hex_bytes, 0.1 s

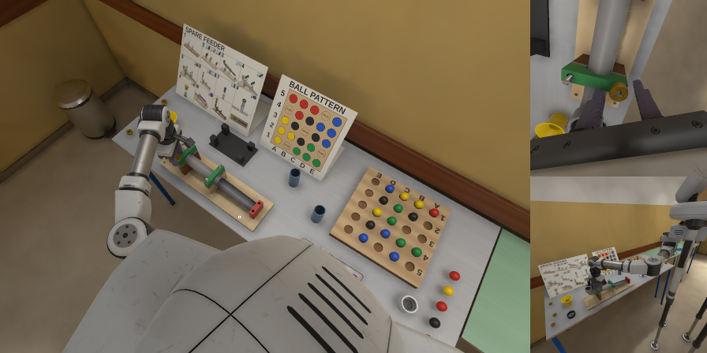R -320 873 527, -1 100 0, -13 -1 -99, 42. Base. Camera 1770, -1 89 46, 100 1 0

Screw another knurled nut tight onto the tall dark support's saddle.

7FF80179A8008008009D3800800800
